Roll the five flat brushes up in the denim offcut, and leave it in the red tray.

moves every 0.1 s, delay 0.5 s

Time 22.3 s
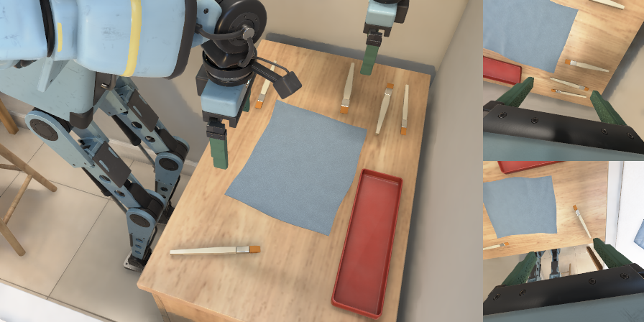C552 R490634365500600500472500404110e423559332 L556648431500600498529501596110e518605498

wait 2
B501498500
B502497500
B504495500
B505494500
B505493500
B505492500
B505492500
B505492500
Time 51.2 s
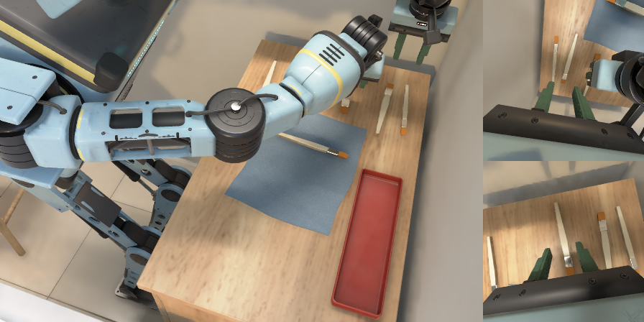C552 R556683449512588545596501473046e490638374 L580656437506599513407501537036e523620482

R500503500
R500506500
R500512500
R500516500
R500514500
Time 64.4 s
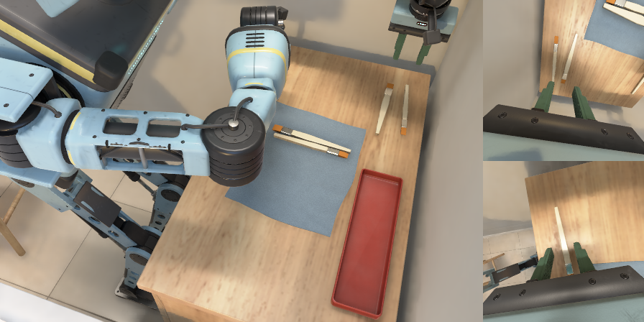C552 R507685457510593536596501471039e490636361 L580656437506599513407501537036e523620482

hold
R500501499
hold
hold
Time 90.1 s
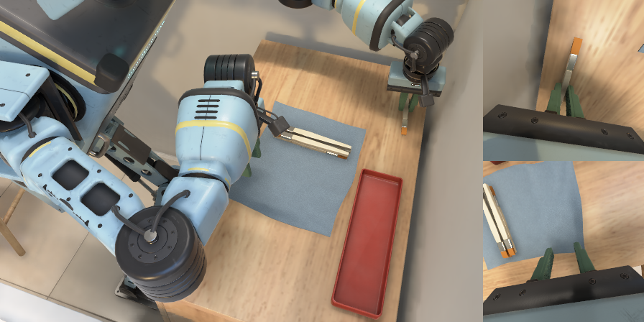C552 R498677384516598494461500408039e469629313 L589693437513598515405508529011e524635478

L498486500
L497478500
L495475500500498500500
L491479499500494500500
L487486496500490500500
L482493494500487501500
L479497492500485501500
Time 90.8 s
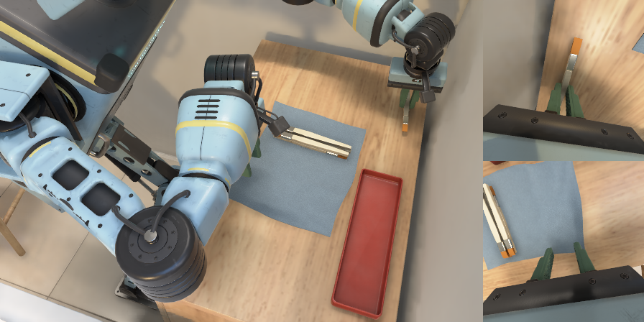C552 R498677384516598494461500408039e469629313 L589689437513598515405508529011e524634479

L479500492499484501500
L480500492499484501500
L480500491500484502500
L479500490500484502500
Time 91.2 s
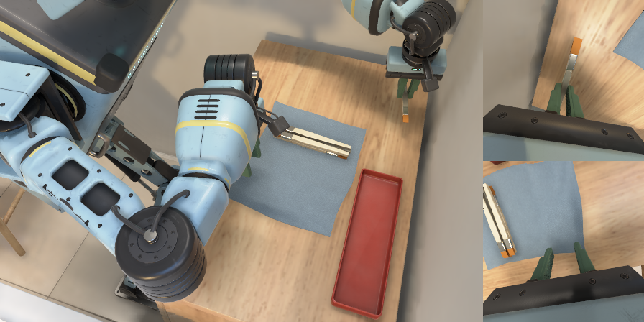C552 R498677384516598494461500408039e469629313 L584681436511598516402508518011e524629482

L478499489499484501500
L478498490499484500500
L478499491500484501500
L478500491500484501500
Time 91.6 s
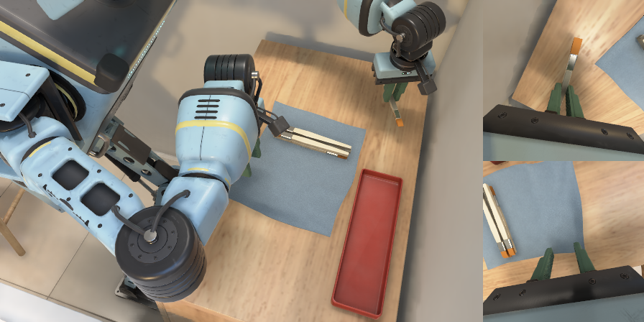C552 R498677384516598494461500408039e469629313 L575681432506598517400507494011e524629484

L480500490500484501500
L481499491499484501500
L481499491499485501500
L481500491500484501500
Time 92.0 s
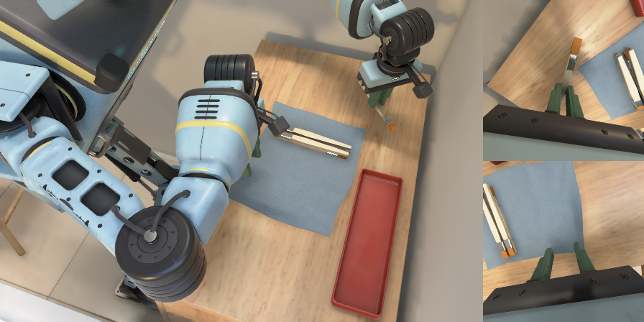C552 R498677384516598494461500408039e469629313 L566680428501598517405506470011e524629484

L480500490500484502500
L480500489499484501500
L480500489499484501500
L481500490500484501500
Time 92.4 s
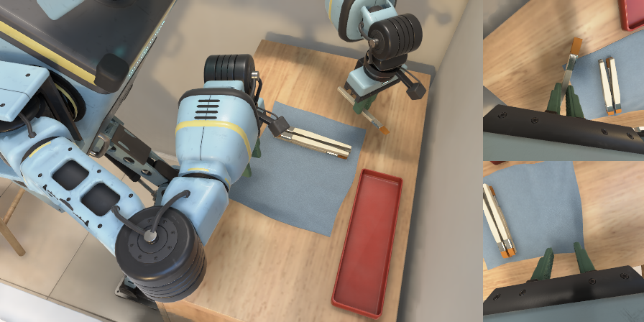C552 R498677384516598494461500408039e469629313 L557680424495599516415505448011e524629484

L480499490500484501500
L479499489499485501500
L479500490499485501500
L479503491500486501500
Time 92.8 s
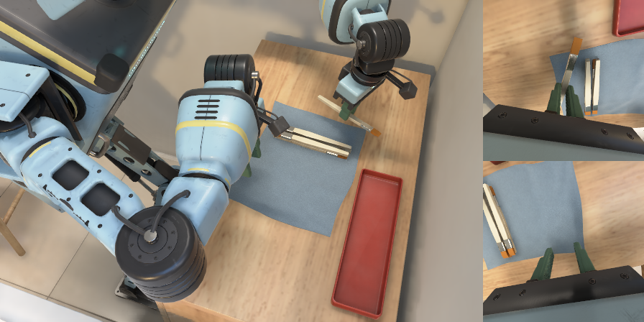C552 R498677384516598494461500408039e469629313 L549680419490599514430503429011e524630484

L482510492500490501500
L485516494500494501500
L489517495
L493514496
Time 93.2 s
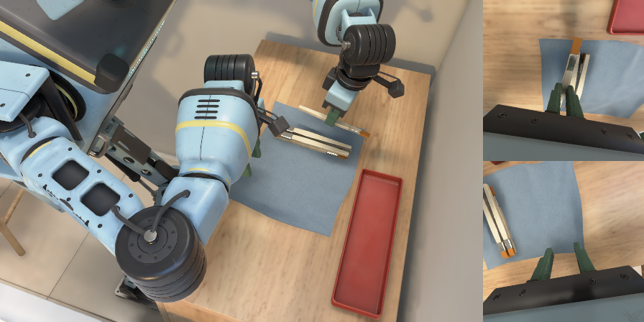C552 R498677384516598494461500408039e469629313 L540680415486599510448502414011e524631483

L496507498
hold
L500500500
hold
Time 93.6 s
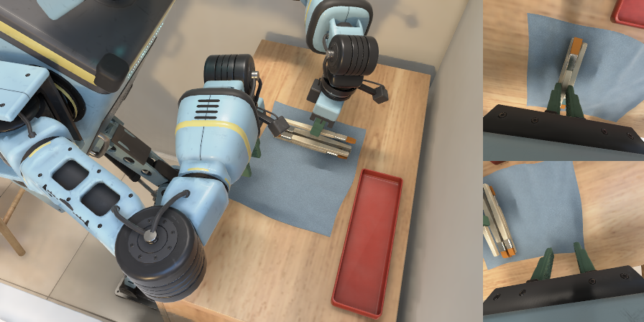C552 R498677384516598494461500408039e469629313 L533685412484598508460501408011e524634483

hold
L500501502
L500502503500500499500
L500503502
L500503501
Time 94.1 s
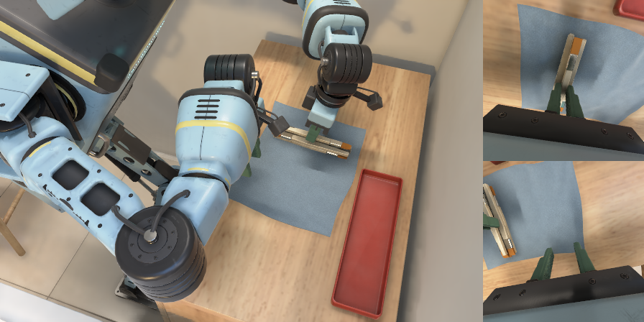C552 R498677384516598494461500408039e469629313 L531687411484598508460501408011e524636483

hold
hold
hold
hold
hold
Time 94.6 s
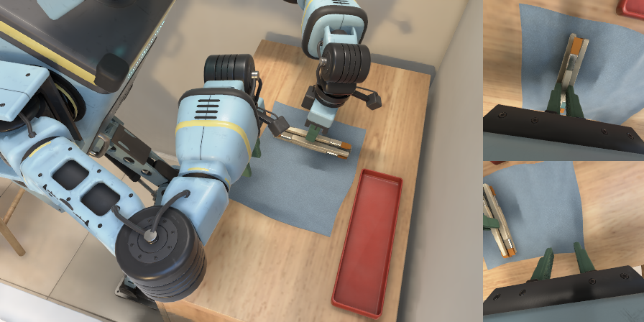C552 R498677384516598494461500408039e469629313 L531688411485598508460501408011e524636483

L500501500500500500515
L500501500500500500510
hold
hold
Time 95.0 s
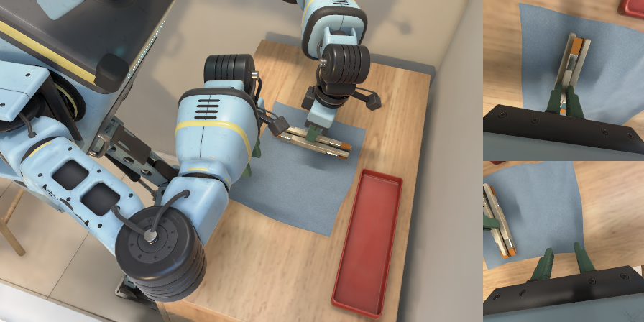C552 R498677384516598494461500408039e469629313 L531688412485598508460502408011e524636484

hold
hold
hold
hold
hold
